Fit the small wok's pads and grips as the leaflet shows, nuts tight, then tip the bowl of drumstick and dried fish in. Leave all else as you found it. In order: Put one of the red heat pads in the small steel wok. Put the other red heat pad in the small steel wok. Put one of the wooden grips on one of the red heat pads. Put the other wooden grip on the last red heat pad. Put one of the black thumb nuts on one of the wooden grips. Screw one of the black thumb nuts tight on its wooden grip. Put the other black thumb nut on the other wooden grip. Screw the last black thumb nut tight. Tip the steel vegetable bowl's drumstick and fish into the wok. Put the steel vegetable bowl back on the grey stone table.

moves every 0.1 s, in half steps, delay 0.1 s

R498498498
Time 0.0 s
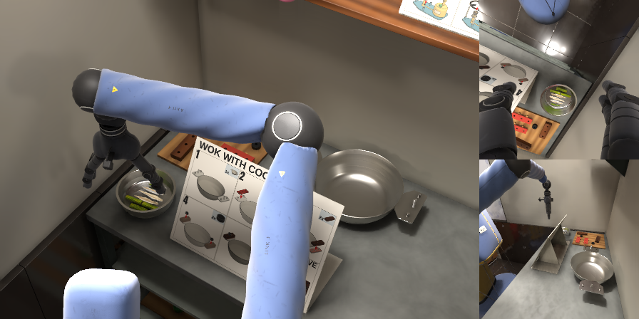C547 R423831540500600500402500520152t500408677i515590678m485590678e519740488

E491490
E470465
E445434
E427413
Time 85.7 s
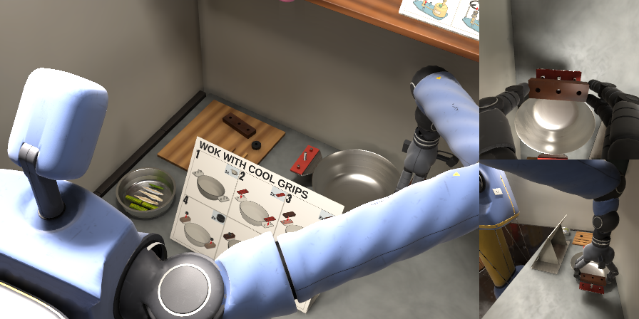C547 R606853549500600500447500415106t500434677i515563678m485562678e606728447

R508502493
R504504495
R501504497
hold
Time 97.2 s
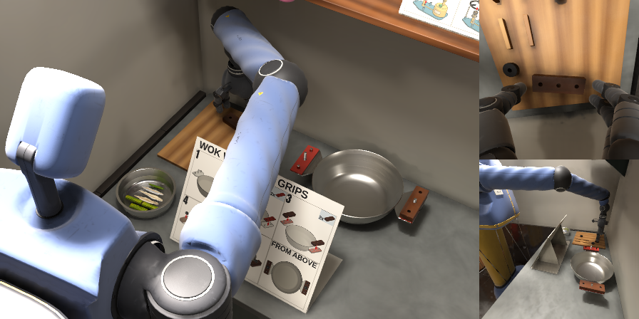C547 R494874643500600500430500571121t500428677i515571678m485570678e516756540

hold
hold
hold
R496502497
R496506497
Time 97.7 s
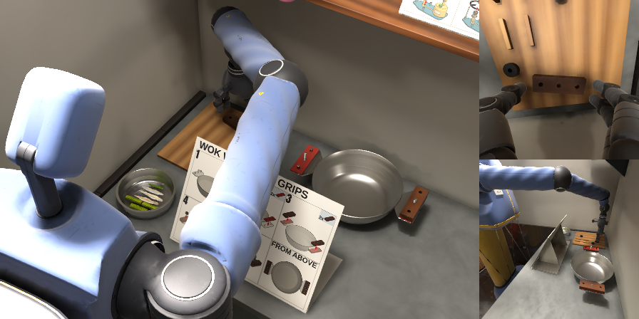C547 R494875643500600500430500571121t500428677i515571678m485570678e516756540

R496508497
R496508497
R498510496
R498510496
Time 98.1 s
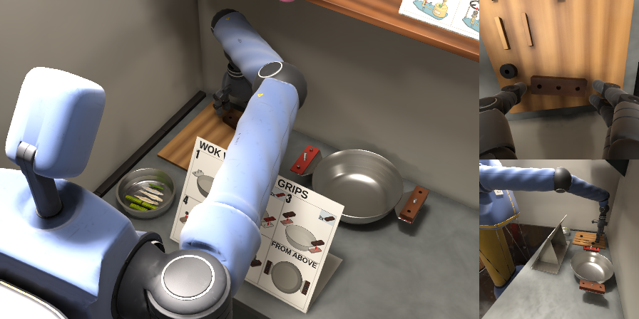C547 R494877643500600500430500571121t500428677i515571678m485570678e516758540

R496508497
R495506496
R495506496
R498504496
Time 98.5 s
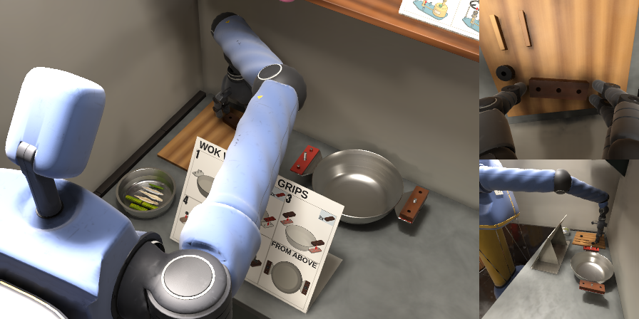C547 R494879643500600500430500571121t500428677i515571678m485570678e516759540

hold
hold
Rt500504500i500498500m500499500
Rt500512500i500490500m500491500
Rt500513500i500488500m500489500
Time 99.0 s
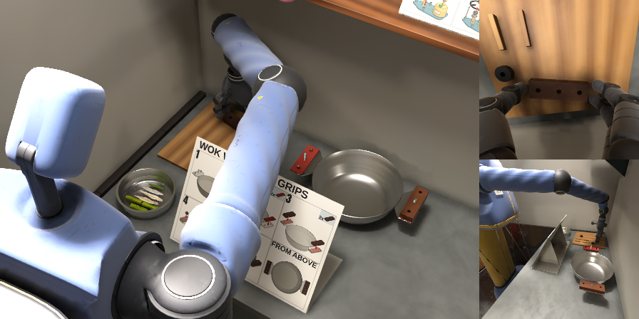C547 R494880643500600500430500571118t500430677i515570678m485570678e516760540

Ri500488500m500489500
Rt500496500i500499500m500501500
Rt500500501i500498501m500499501
Rt500505501i500496501m500497501
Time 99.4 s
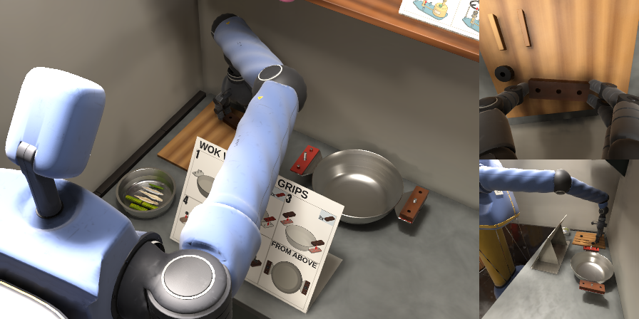C547 R494880643500600500430500571108t500433677i515564678m485564678e516760540

Rm500495501
Rt500508500i500493500m500493500
Rm500493500
Rt500508500
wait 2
R496488497e484496504
R495476496
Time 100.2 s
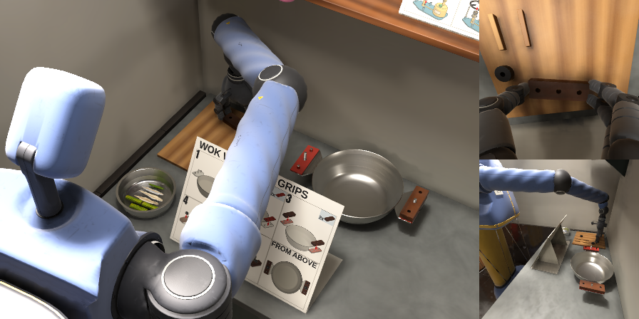C547 R494880643500600500430500571106t500435677i515563678m485563678e516760540

R498466492500500500500
R502464487498498501500
R507466480498492501500
R510468476500484500500
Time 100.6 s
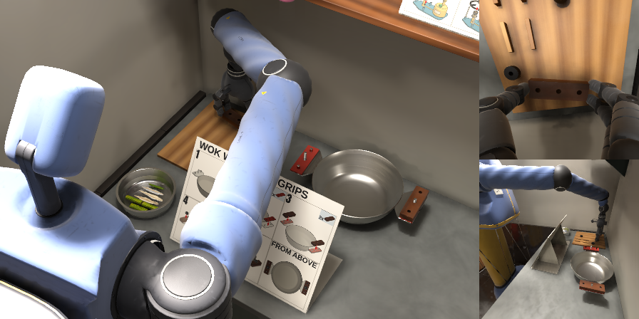C547 R494873641500600500429500570106t500435677i515563678m485563678e521753539

R510470472500478500500
R508474466500476500500
R511478462498474501500
R514480463498474501500
